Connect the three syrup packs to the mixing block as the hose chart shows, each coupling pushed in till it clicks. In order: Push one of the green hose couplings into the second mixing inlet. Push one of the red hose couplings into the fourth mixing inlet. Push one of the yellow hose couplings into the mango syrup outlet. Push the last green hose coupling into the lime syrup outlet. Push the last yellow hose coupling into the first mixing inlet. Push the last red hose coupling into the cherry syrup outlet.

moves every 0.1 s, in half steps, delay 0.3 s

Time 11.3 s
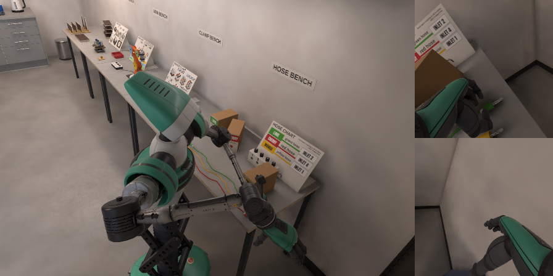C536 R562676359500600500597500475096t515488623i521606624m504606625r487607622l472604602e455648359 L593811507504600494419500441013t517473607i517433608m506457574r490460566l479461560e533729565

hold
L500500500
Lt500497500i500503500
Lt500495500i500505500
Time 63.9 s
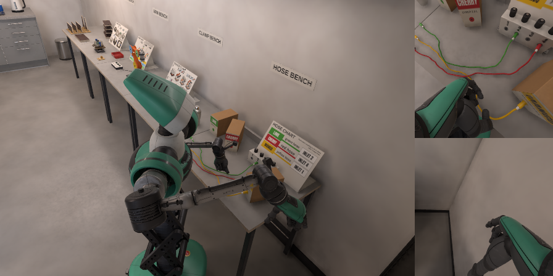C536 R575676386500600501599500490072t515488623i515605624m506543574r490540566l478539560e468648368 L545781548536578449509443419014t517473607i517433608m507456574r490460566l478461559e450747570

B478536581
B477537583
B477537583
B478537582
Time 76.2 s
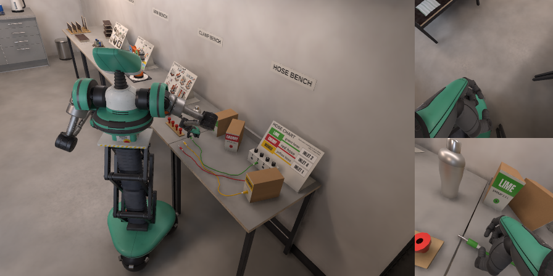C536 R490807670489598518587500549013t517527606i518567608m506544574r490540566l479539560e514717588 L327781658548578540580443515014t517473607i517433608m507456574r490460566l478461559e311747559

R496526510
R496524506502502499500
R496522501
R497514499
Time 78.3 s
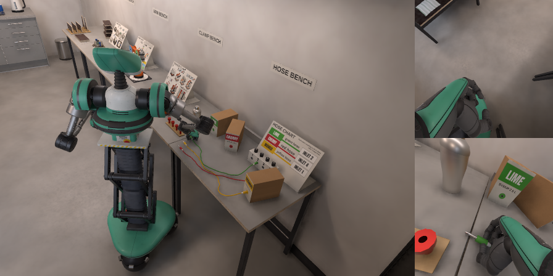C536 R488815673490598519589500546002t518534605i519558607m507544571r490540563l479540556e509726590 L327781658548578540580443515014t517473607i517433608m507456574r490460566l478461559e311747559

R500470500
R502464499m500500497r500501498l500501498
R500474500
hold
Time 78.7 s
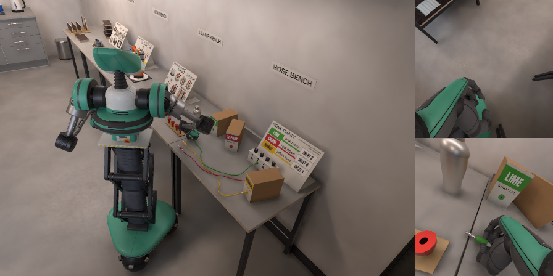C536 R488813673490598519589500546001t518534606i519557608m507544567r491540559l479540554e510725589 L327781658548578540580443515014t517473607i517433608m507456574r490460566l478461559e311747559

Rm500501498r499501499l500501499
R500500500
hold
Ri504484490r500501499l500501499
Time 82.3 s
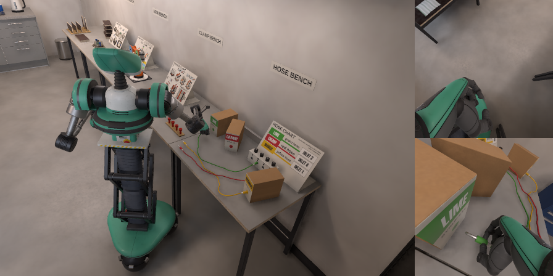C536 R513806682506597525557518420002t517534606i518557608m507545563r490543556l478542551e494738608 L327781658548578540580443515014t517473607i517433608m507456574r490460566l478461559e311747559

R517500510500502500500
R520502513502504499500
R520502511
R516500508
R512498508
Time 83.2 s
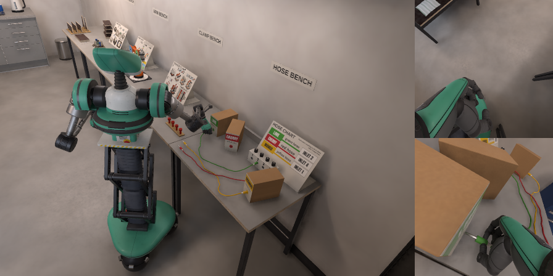C536 R518806685507596526556518419002t517534606i518557608m507545563r490543556l478542551e493737612 L327781658548578540580443515014t517473607i517433608m507456574r490460566l478461559e311747559

R506498504
R503500501
hold
hold
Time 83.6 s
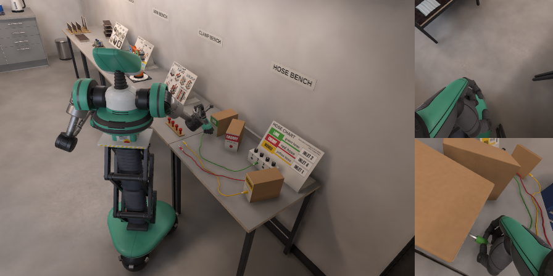C536 R520806686507596526556518419002t517534606i518557608m507545563r490543556l478542551e493737613 L327781658548578540580443515014t517473607i517433608m507456574r490460566l478461559e311747559

R506500504
R512500508
R515498511
R520498513
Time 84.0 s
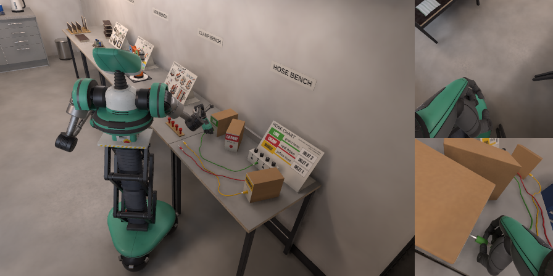C536 R520806687507596526556518419002t517534606i518557608m507545563r490543556l478542551e493737614 L327781658548578540580443515014t517473607i517433608m507456574r490460566l478461559e311747559

R523498514
R521502515
R524500516
R526500516
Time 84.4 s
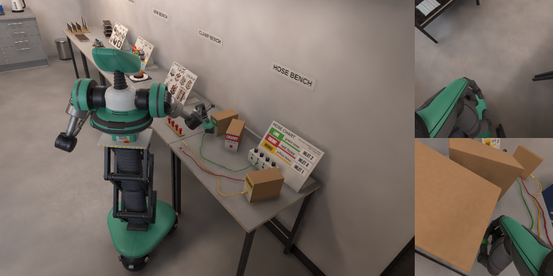C536 R523806688507596526556518419002t516535606i518558608m507545563r490543556l478542551e492736616 L326781657548578541580442515014t517473607i517433608m507456574r490460566l478461559e311747559

R526502517t506514494i504483488
R526502517
R522500513
Rt505515492i503484490
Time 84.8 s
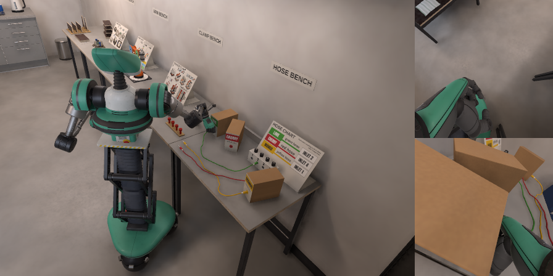C536 R525806690507596526556518419001t514535605i518558608m507545563r490543556l478542551e491735619 L326781657548578541580442515014t517473607i517433608m507456574r490460566l478461559e311747559

hold
hold
R504500499
R493500492t504511495i501487493
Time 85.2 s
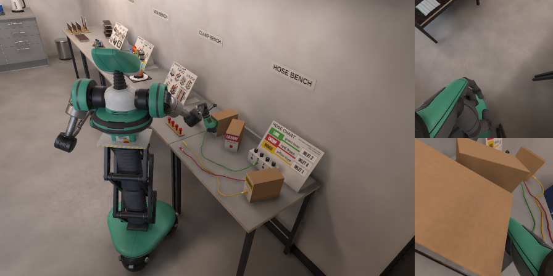C536 R526806691507596526555518419001t514535605i519558608m507545563r490543556l478542551e491734621 L326781657548578541580442515014t517473607i517433608m507456574r490460566l478461559e311747559

R493502492t501504498i500495498
R499500496t498500500i498500500
R500492500t497499500i495501499
R497484497t498498500i499502499
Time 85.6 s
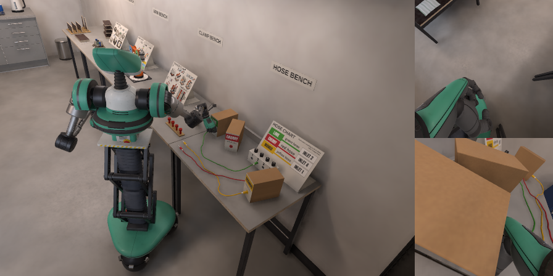C536 R526806690507596526555518419002t517534606i525558609m507545563r490543556l478542551e491734619 L327781658548578540580443515014t517473607i517433608m507456574r490460566l478461559e311747560

R493474494t498497501i499502499
R490466491t500495501i499506499m500500502r500499501l500499501
R485470478499494498500t502497500i498505500m500499506r500498504l500500503
R479476463499486498500t503499500i499503500l500499504e530498447
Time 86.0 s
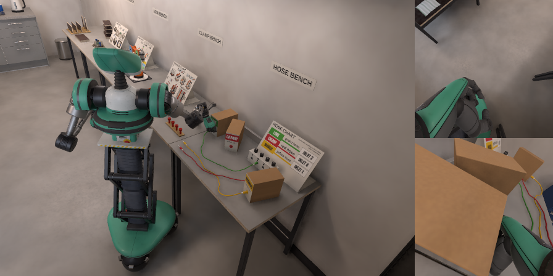C536 R525804690507596526556518419005t514533606i520560608m507545563r490543556l478542551e492735618 L327781658548578540580443515014t517473607i517433608m507456574r490460566l478461559e311747560

R463480446499478498500t503498500i499503500m500500506r500499507l501498506e539496426
R448480435499470498500m500500506r500499505e541490414
R437488430499464496500r500500504l500499502e536488419
R433494436499462496500r500500502l500500502e530484430
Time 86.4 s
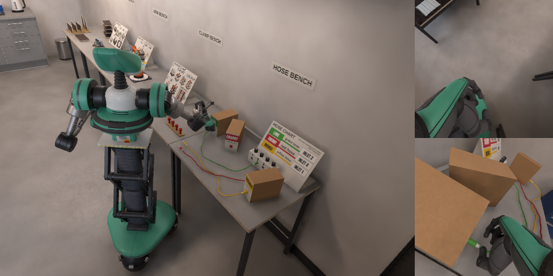C536 R521798685507596527561517423010t516529607i518565608m507544568r490541560l478541554e496735611 L327781658548578540580443515014t517473607i517433608m507456574r490460566l478461559e311747559

R434504445499462496500m500500501r500500502e524482443
R437508450499464496500
R441510455499464496500l500499501
R444510458499464496500
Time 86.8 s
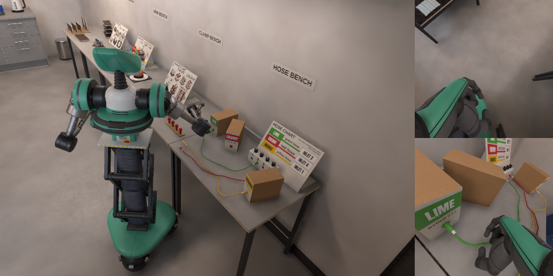C536 R508796671503596527579515441013t517527607i518567608m507544573r490540565l478540558e504732594 L327781657548578540580443515014t517473607i517433608m507456574r490460566l478461559e311747559

R450512462499464496500
R452514467499464496500
R458514472499462496500
R462514476499462496500l501500500
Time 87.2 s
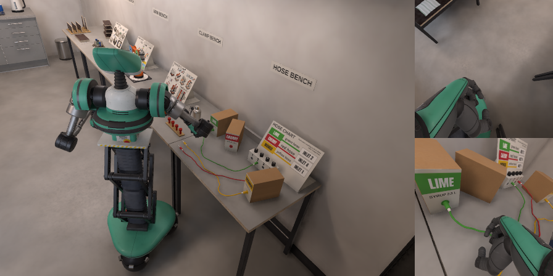C536 R496798662499596527592511463014t517527607i518567608m507544574r490540566l478539560e508728586 L327781658548578540580443515014t517473607i517433608m507456574r490460566l478461559e311747559

R468514479499464496500
R471514482499464496500
R477514486500464496500e513478499
R480516489500464496500
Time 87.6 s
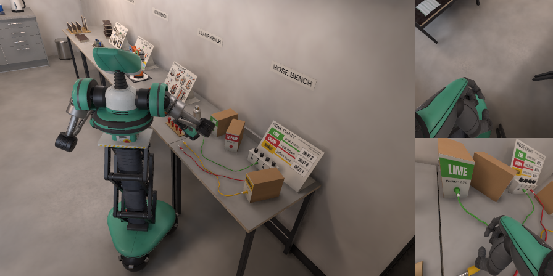C536 R487801655494597525599508493014t517527607i518567608m507544574r490540566l479539560e510724581 L327781658548578540580443515014t517473607i517433608m507456574r490460566l478461559e311747559

R484514492500464496500
R485512491499464496500
R489510494499464496500
R491510495500464496500
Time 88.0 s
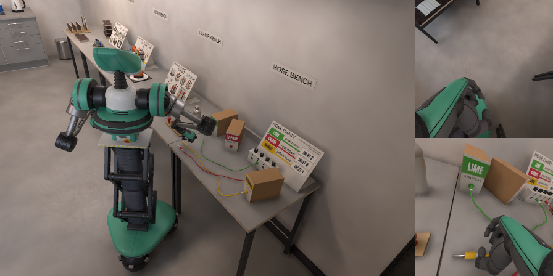C536 R483804653492597523599505516014t517527607i518567608m507544574r490540566l479539560e512721581 L327781658548578540580443515014t517473607i517433608m507456574r490460566l478461559e311747559

R496508495500466496500
R497506497499470496500
R497502499499476498500
R500502500500484500500
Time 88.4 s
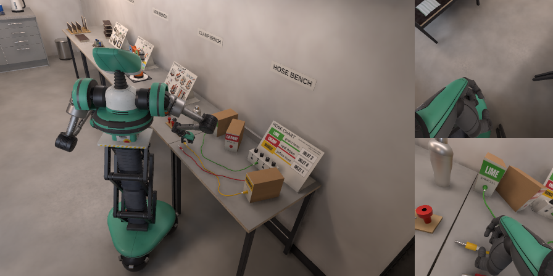C536 R480806652489597520591502541014t517527607i518567608m507544574r490540566l479539560e514717581 L327781657548578540580443515014t517473607i517433608m507456574r490460566l478461559e311747559

R500500500500492500500
hold
hold
R494512507
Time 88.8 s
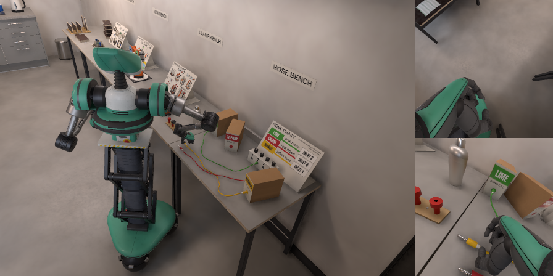C536 R480807651488598517584501554014t517527607i518567608m507544574r490540566l479539560e516713581 L327781658548578540580443515014t517473607i517433608m507456574r490460566l478461559e311747559

R489524515500504500500
R489528515
R493526509502502499500
R496524506
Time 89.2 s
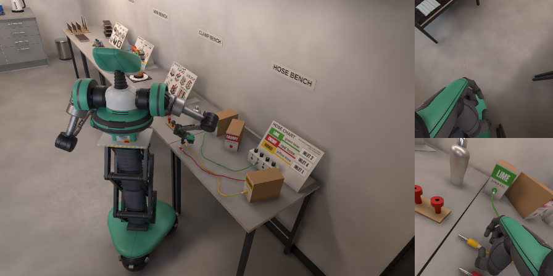C536 R479809652488598517584501554014t517527607i518567608m507544574r490540566l479539560e516714581 L327781657548578540580443515014t517473607i517433608m507456574r490460566l478461559e311747559

R497520503
R499512503
hold
R500500500
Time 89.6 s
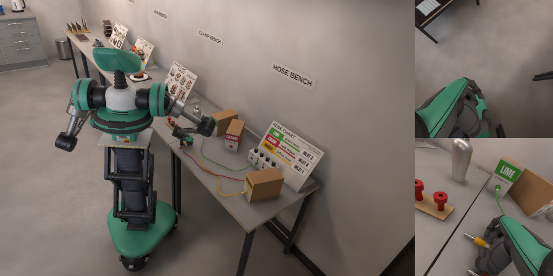C536 R478814654489598518585500553014t517527607i518567608m507544574r490540566l479539560e512722580 L327781658548578540580443515014t517473607i517433608m507456574r490460566l478461559e311747559

Rt500503500i500497500
Rt500505500i500495500
Ri500495500
Ri500495500
Ri500495500
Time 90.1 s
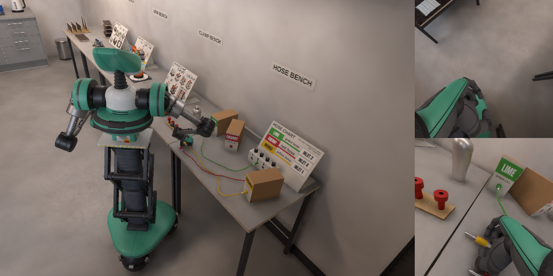C536 R478815654489598518585500553011t517528607i518566608m507544574r490540566l479539560e511723580 L327781658548578540580443515014t517473607i517433608m507456574r490460566l478461559e311747559

Rt500502500i500495500
Rt500503500i501495500
Rt501502498i501497498
Rt501508495i502491494m500500498r500500497l500500498
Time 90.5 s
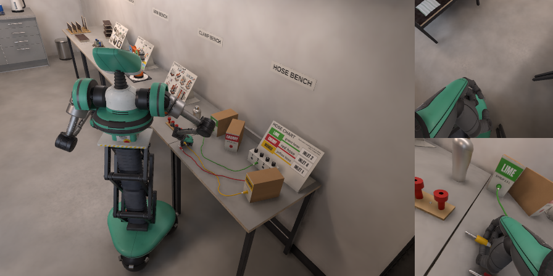C536 R478815654489598518585500553005t517532607i518560608m507544574r490540566l479539560e511723580 L327781658548578540580443515014t517473607i517433608m507456574r490460566l478461559e311747559

Rt502514491i503486490m500500497
Rt502515492i503486491m500500497r500500497l501500497
Rt502516492i503485491m500500497r500500497l501501497
R500498500m500500497r500500497
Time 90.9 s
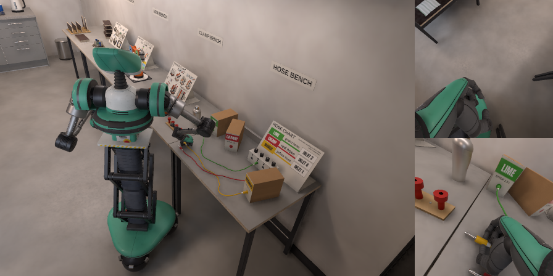C536 R478815654489598518585500553002t518533606i519558607m507544573r490540565l479539559e511723580 L327781658548578540580443515014t517473607i517433608m507456574r490460566l478461559e311747559

R500490500i503484491m500500497r500500497l500500498
R502480499m500500497r500500497l500500498
R500468500
R500462500m500500497r500501497l500501498
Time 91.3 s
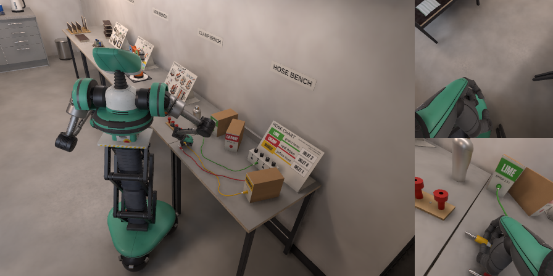C536 R478815654489598518585500553001t518534605i519557607m507544569r490540561l479540556e511723580 L327781658548578540580443515014t517473607i517433608m507456574r490460566l478461559e311747559

R500474500
hold
Rm500501498r499501499l500501499
hold
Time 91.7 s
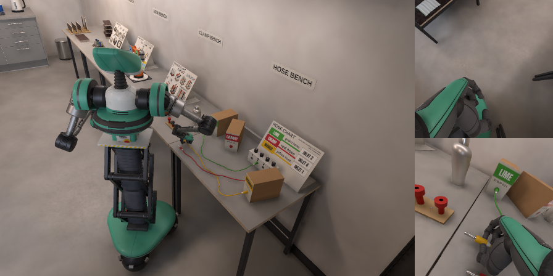C536 R478809654489598518585500553001t518534606i519557608m507544566r491540558l479540553e513719580 L327781658548578540580443515014t517473607i517433608m507456574r490460566l478461559e311747559

R502496499
R516486498497504499500r500501499l500501499
R535472495497508497500
R555454491496512495500
R569442485493516494500
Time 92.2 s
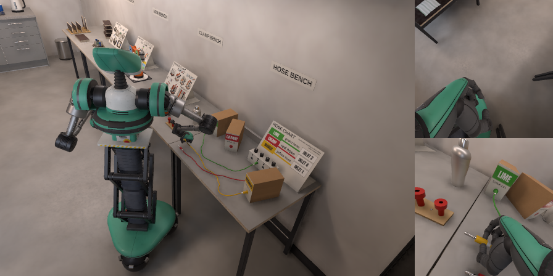C536 R478808654489598518585500553002t518534606i519557608m507545563r490542557l478541552e514718580 L327781658548578540580443515014t517473607i517433608m507456574r490460566l478461559e311747559

R579440481491518493500
R580444479491520493500
R579450472491522493500
R579458466491524493500
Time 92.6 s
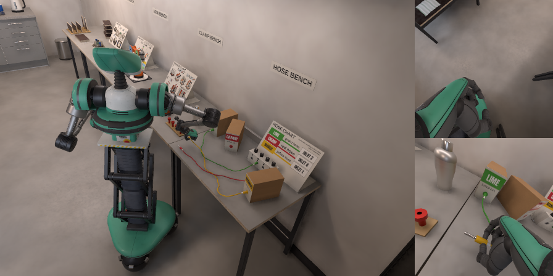C536 R491798652494599515590499544002t518534606i519557608m507545563r490542556l478542551e521699585 L327781658548578540580443515014t517473607i517433608m507456574r490460566l478461559e311747559

R582466458491528495500e492402527
R582472452491530495500e488416518
R582476447491532495500
R582482446491532495500
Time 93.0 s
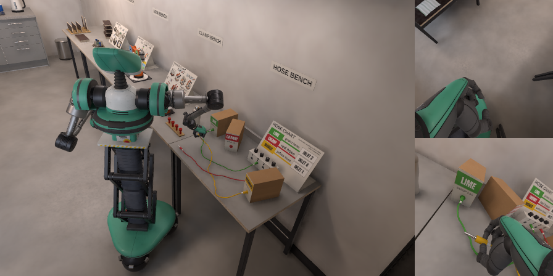C536 R505789646500599511595497532002t518534606i519557608m507545563r490542556l478542551e521680593 L327781658548578540580443515014t517473607i517433608m507456574r490460566l478461559e311747559

R582488446494532496500
R581494444495532498500
R579502440497532497500
R579512438497534497500
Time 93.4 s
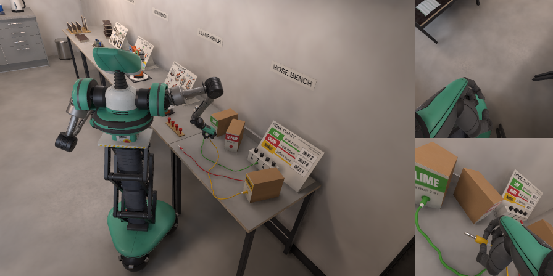C536 R525784634505600504600495507002t518534606i519557608m507545563r490542556l478542551e518663596 L327781658548578540580443515014t517473607i517433608m507456574r490460566l478461559e311747559

R577522439499534498500
R573530440502532499500e506520500
R573532440502532499500
R571534441501534497500
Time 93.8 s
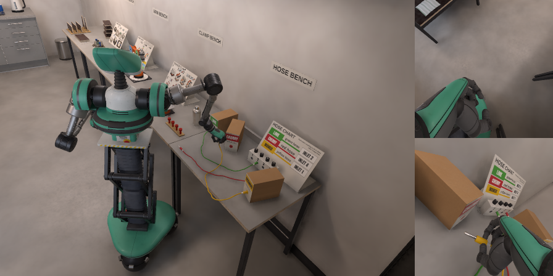C536 R542786621507600501598493483002t518534606i519557608m507545563r490542556l478542551e518662594 L327781658548578540580443515014t517473607i517433608m507456574r490460566l478461559e311747559

R568534449503534497500
R564532455505536496500
R559530463506536493500
R554528469506536493500
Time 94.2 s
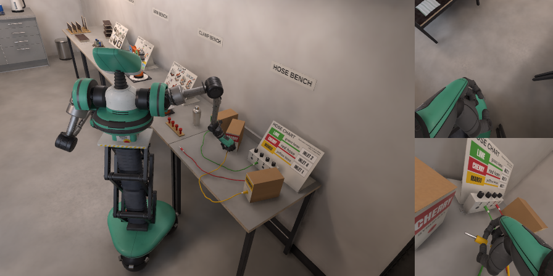C536 R555792610508600501593493463002t518534606i519557608m507545563r490542556l478542551e519667594 L327781658548578540580443515014t517473607i517433608m507456574r490460566l478461559e311747559

R549528478506536493500
R548526485507536491500
R543524489507534491500
R537522491507532491500
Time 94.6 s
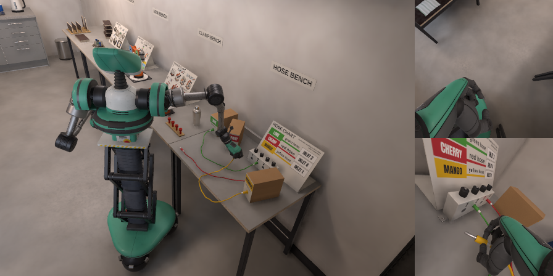C536 R568799602511599503580493440002t518534606i519557608m507545563r490542556l478542551e521676591 L327781657548578540580443515014t517473607i517433608m507456574r490460566l478461559e311747559

R528518495506524493500t503515492i503484489r500501500
R520512496502518495500
R510506498
hold
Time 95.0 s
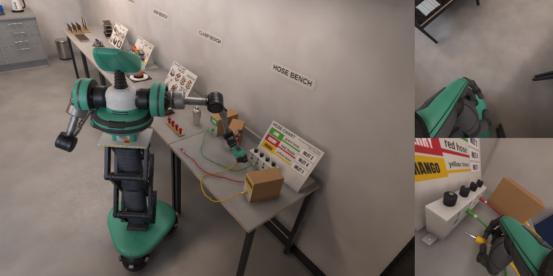C536 R577804599518598504562492422002t518534606i519557608m507545563r490542556l478542551e522687588 L327781658548578540580443515014t517473607i517433608m507456574r490460566l478461559e311747559

hold
hold
hold
R507498506500494500500
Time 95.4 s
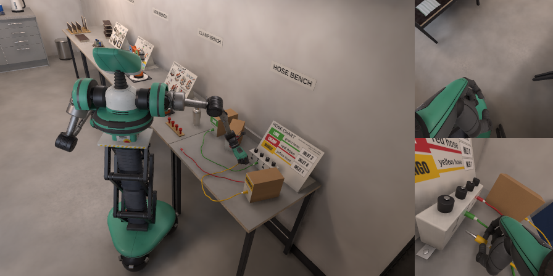C536 R580806599521598504555492417002t519534606i518557608m507545563r490543556l478542551e522691587 L327781658548578540580443515014t517473607i517433608m507456574r490460566l478461559e311747559

R515500509500488500500
R517500510499488503500
R515500511499490503500
R513498510
R512500508
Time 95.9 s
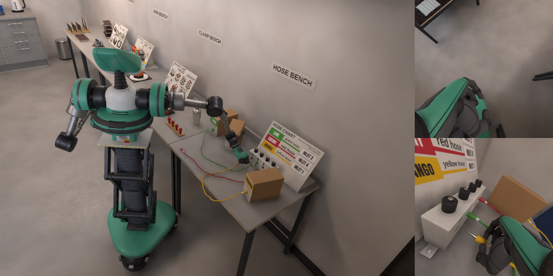C536 R582806600520598505558492419002t519534606i518557608m507545563r490543556l478542551e522692587 L327781658548578540580443515014t517473607i517433608m507456574r490460566l478461559e311747559

R509498507t500515492
R509498505
R509498505
R507500506
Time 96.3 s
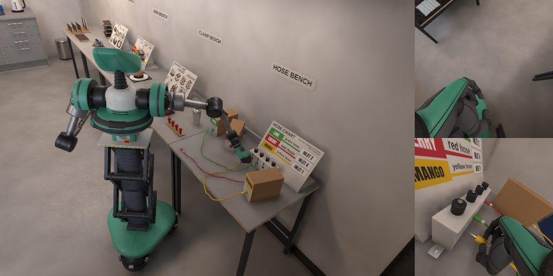C536 R584806602519598505562492422002t519534606i518557608m507545563r490543556l478542551e521693587 L327781658548578540580443515014t517473607i517433608m507456574r490460566l478461559e311747559

R504500505
hold
hold
hold
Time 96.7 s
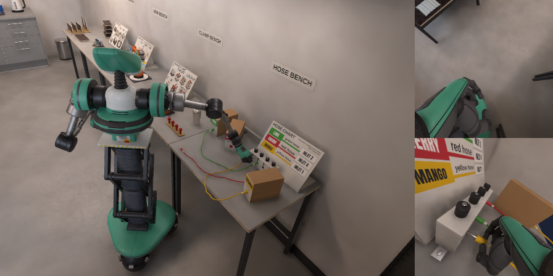C536 R586806603519598505562492422002t519534606i518557608m507545563r490543556l478542551e521695587 L327781658548578540580443515014t517473607i517433608m507456574r490460566l478461559e311747559

R507500506
R513500510
R516500513
R519498514
R519498516
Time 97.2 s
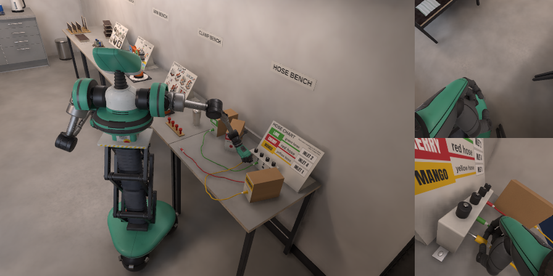C536 R587806604519598505562492422002t519534606i518557608m507545563r490543556l478542551e521696587 L327781657548578540580443515014t517473607i517433608m507456574r490460566l478461559e311747559

R519498516
R522498517
R523498514
R521498515
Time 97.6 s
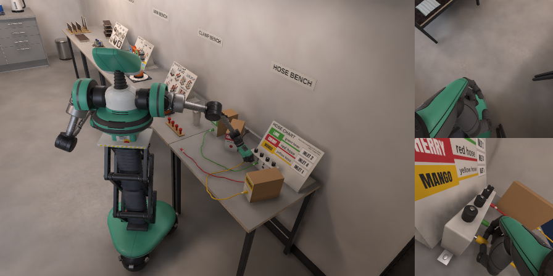C536 R589806605519598505562492422002t517534606i518557608m507545563r490543556l478542551e520699587 L326781657548578540580442515014t517473607i517433608m507456574r490460566l478461559e311747559

R519498516
R516498513
hold
hold
